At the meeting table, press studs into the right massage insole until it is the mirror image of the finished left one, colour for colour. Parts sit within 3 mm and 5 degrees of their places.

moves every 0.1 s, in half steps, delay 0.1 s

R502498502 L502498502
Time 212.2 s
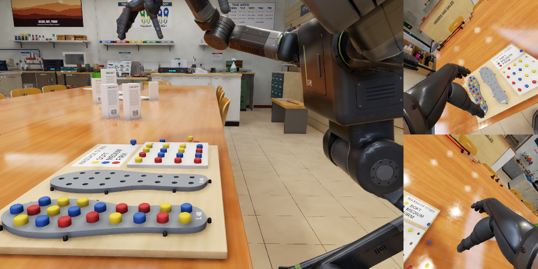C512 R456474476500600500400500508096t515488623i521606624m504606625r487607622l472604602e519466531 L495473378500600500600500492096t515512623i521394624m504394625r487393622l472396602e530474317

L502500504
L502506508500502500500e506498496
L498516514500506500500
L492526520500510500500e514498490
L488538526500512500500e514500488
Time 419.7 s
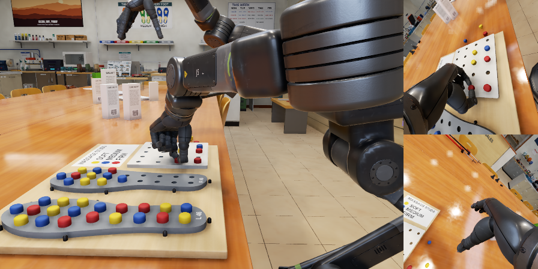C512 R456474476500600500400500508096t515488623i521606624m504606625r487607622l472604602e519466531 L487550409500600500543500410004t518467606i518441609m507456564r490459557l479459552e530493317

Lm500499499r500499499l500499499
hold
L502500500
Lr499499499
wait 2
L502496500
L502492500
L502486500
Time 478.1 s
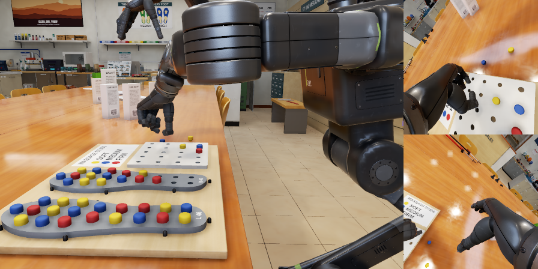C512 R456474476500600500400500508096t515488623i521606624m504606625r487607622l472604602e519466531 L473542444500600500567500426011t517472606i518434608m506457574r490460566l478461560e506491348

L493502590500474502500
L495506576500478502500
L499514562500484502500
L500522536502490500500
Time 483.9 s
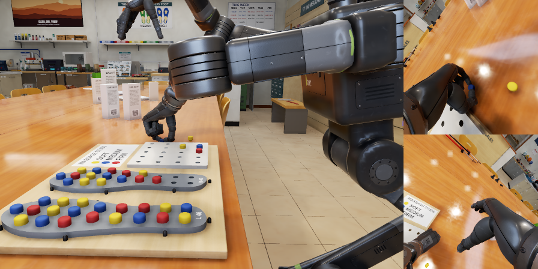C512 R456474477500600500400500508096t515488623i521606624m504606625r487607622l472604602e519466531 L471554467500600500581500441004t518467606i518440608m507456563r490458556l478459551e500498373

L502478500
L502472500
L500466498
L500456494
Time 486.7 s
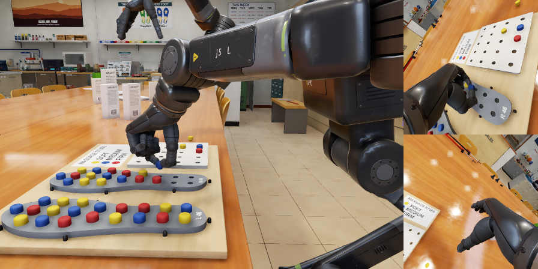C512 R456474476500600500400500508096t515488623i521606624m504606625r487607622l472604602e519466531 L479545386500600500571500430004t518467606i518440609m506455563r490457556l478459551e545488308

hold
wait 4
L500496502
hold
hold
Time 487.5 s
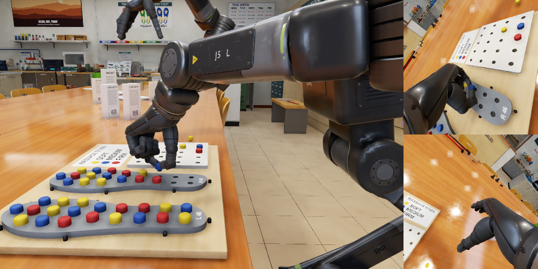C512 R456474476500600500400500508096t515488623i521606624m504606625r487607622l472604602e519466531 L479546386500600499571500430004t518467606i518440609m506455563r490457556l478459551e544489308

Lt499493497i502509494
hold
hold
hold
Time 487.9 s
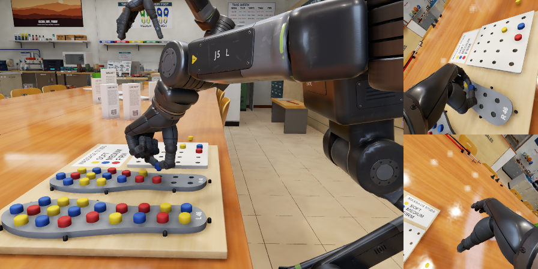C512 R456474476500600500400500508096t515488623i521606624m504606625r487607622l472604602e519466531 L479546386500600499571500430004t517467606i518440608m506455563r490457556l478459551e544489308

L502498504
hold
hold
hold
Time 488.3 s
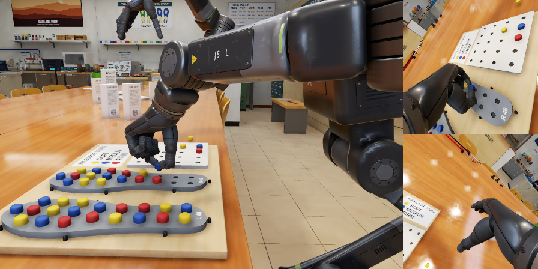C512 R456474476500600500400500508096t515488623i521606624m504606625r487607622l472604602e519466531 L479546386500600499571500430004t517467606i518440608m506455563r490457556l478459551e544489308

L502502500
L502504500
L502508500
L502508500
L502506500
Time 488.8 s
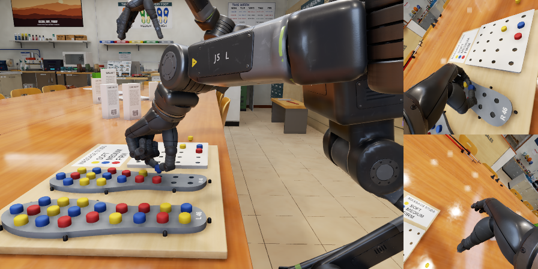C512 R456474476500600500400500508096t515488623i521606624m504606625r487607622l472604602e519466531 L479547386500600499571500430004t517467606i518440608m506455563r490457556l478459551e544489308

L502502500
L502502502
hold
hold
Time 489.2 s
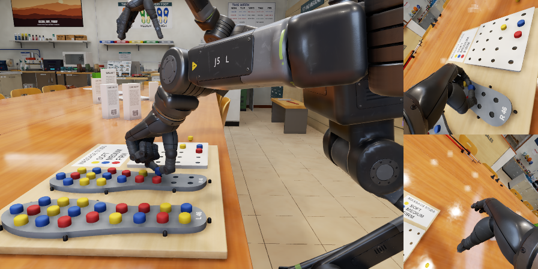C512 R456474476500600500400500508096t515488623i521606624m504606625r487607622l472604602e519466531 L479548386500600499571500430004t517467606i518440608m506455563r490457556l478459551e544489308

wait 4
L502500502
hold
L502502502
L500502500t501494497
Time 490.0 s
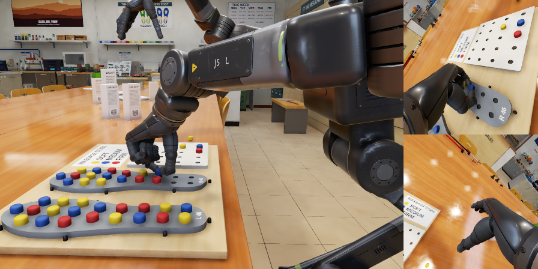C512 R456474476500600500400500508096t515488623i521606624m504606625r487607622l472604602e519466531 L479549386500600499571500430004t517467606i518440608m506455563r490457556l478459551e544490308

L500504500
L502506500
L502506502e498496500
L502508502
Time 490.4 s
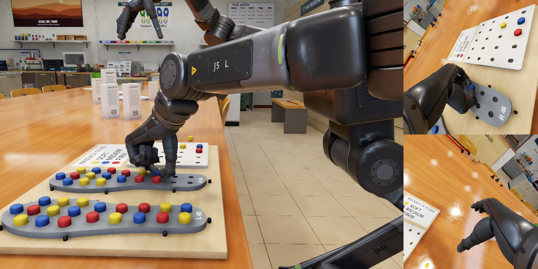C512 R456474476500600500400500508096t515488623i521606624m504606625r487607622l472604602e519466531 L479550386500600500571500430004t518467606i518440608m506455563r490457556l478459551e544490308

L502510502
L502512504
hold
hold
